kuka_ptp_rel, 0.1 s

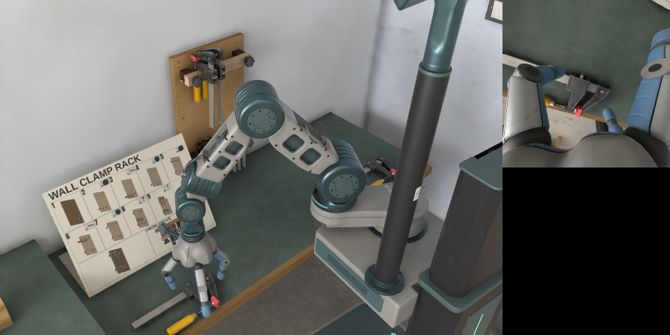R joints -57 -7 38 116 -1 27 174, 297 454 44, -2 0 -100, -33 -95 0, 105, tips 0 -62 157, 124 0 138, 0 62 158, -124 0 138. Torso joints 550. Base. Camera -533 855 1119, 65 -45 -61, -57 -82 0

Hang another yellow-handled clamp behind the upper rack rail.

PTP_REL {A1 -0.02, A2 0.01, A3 0.38, A4 -0.13, A5 0.00, A6 -0.25, A7 0.00}
GRIP(104.2)
